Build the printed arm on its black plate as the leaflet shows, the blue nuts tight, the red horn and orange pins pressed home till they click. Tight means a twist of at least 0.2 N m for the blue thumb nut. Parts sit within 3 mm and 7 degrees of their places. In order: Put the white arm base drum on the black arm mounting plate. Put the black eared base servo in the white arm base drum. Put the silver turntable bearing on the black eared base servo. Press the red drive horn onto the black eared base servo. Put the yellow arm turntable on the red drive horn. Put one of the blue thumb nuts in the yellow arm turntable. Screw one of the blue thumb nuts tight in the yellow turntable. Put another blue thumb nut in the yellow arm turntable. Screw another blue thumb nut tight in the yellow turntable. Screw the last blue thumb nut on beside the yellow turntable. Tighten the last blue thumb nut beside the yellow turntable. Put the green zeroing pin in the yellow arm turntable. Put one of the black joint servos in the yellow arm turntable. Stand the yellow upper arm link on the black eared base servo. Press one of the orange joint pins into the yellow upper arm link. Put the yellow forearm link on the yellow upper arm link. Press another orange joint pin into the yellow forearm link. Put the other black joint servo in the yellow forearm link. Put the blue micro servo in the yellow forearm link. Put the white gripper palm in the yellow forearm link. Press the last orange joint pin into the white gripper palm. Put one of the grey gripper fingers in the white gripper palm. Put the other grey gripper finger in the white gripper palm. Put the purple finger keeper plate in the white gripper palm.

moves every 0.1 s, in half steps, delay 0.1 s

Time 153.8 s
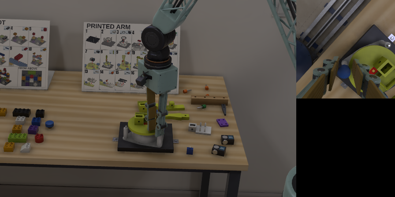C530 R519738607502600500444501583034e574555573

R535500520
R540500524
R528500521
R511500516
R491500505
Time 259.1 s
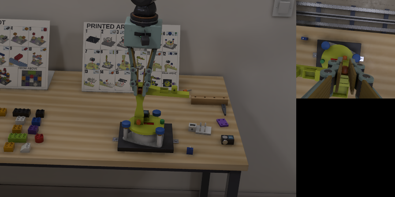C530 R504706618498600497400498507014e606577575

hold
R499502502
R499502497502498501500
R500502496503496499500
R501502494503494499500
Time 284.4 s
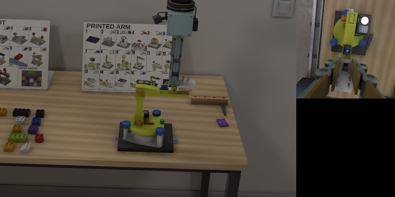C530 R533696624498600498503502600026e628560573

R500508500
R501508498
R500508500
R500510500
R500512500
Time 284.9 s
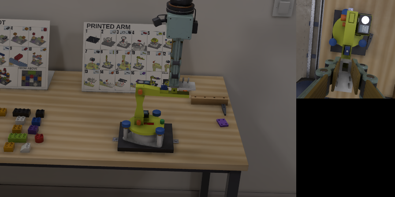C530 R533698624498600500503501600026e627561573

R501514498
R500518500
R498524499
R496526500
R496530500
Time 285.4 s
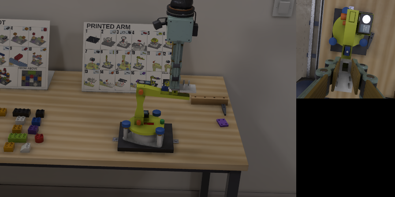C530 R534700624499600499503501600026e626562574

hold
hold
hold
hold
R500500500499500502500
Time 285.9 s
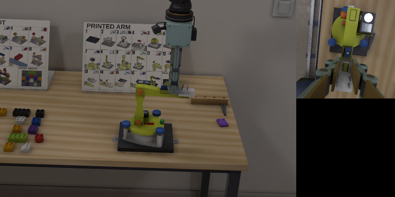C530 R533704624498600499503501600026e625563574

hold
hold
R498500499500500500510
R500500500500500500509
R500500500
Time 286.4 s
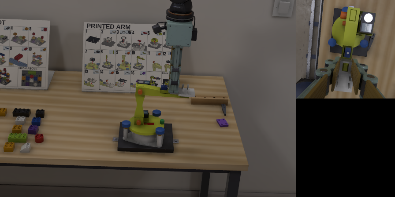C530 R533704624498600499503501600031e625563575

hold
hold
hold
R500482500
R501462503
R504442515500498500500
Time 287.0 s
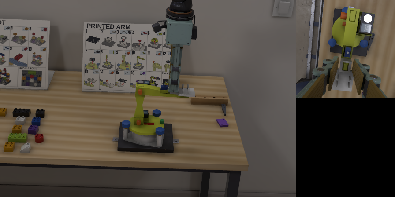C530 R533701624498600499503501600035e626562574

R507438534500494500500
R517468569501490498500
R525506601501486498500
R529534622499482497500
R531538626501482498497
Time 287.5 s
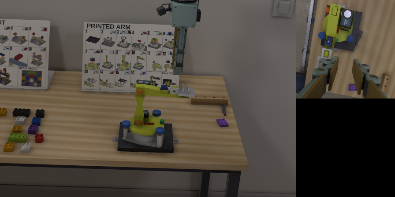C530 R537694641498600499494501600035e629562579

R531538628502482501500
R531538628502482501500
R531538628504482500500
R531540628504482500500
R531538626504482500500
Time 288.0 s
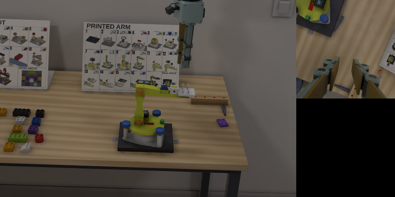C530 R546703676499600498476502597032e627573601

R531540628504482500500
R530540625506482501500
R530544625506482501497
R527554611504484500500
R523568591504488500500
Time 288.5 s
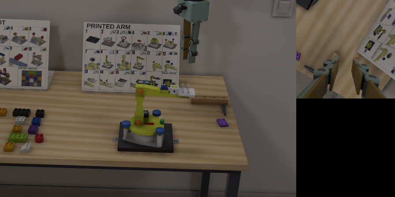C530 R555714709500600498460502592031e627590623

R513578563506492501500
R509582539506494501500
R503580519
R501578507
R500576500
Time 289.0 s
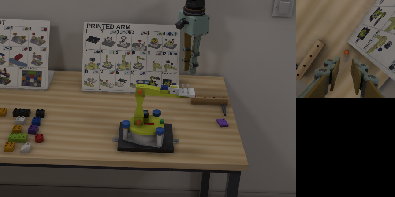C530 R558735722500600498454502589029e624605636

R500572500
R501560498
R501542498
R500520500
hold
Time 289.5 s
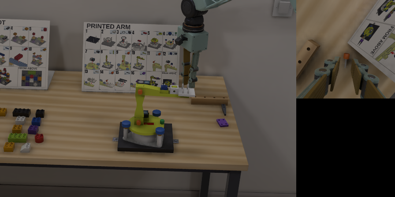C530 R558750722500600500455501589029e622611639

hold
hold
R498514499
R498526499
R500532500
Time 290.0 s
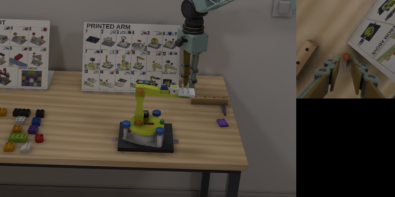C530 R558753722500600500455500589029e622612640

R500526500
R500514500
hold
hold
R500500500500500500471
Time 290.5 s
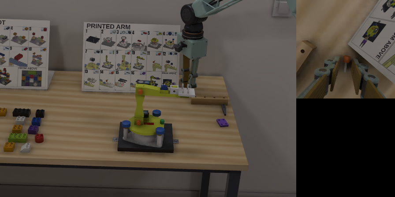C530 R558757722500600500455500589029e621614641

R500500500
hold
hold
hold
hold
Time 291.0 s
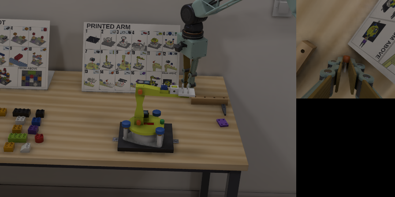C530 R558757722500600500455500589014e621614641

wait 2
R500484500
R503468499
R513462495
R526472492
R531490490
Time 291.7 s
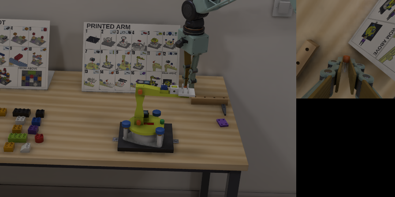C530 R559752721500600500454500589014e622610639

R528508491
R518526493
R511532496
R505528498
R500520500
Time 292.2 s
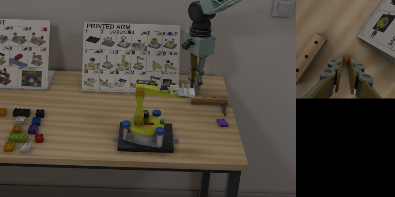C530 R565754719500600500455500589014e625608639

R500508500
R500502500
hold
hold
R500500500500500500516
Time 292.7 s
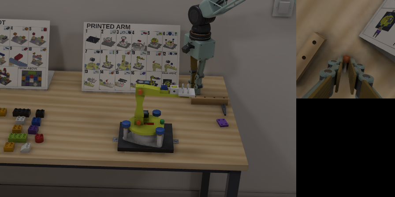C530 R565757719500600500455500589014e625609640

hold
hold
hold
hold
hold
hold
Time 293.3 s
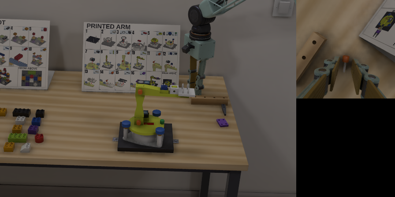C530 R565757719500600500455500589030e625609640

hold
R500482500
R498462499
R490448493
R481454489
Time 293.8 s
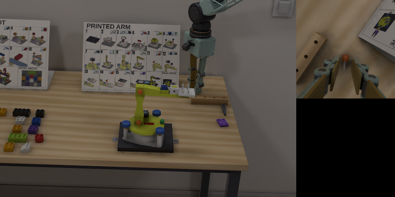C530 R565753719500600500455500589030e625607639

R475472487
R476492489
R484520493
R493530497
R496522498
